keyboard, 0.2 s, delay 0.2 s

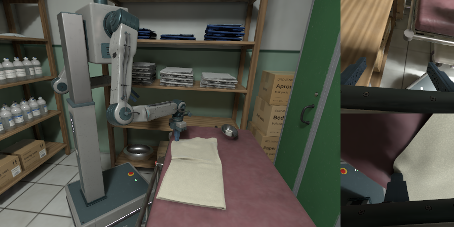R 52 508 1004, 0 100 0, 61 0 -79, 0. L -253 359 1382, 73 68 -1, -1 0 -100, 110. Camera 1199, 1 33 95, 100 -2 0

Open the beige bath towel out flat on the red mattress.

R> d3 r23 s1 z40
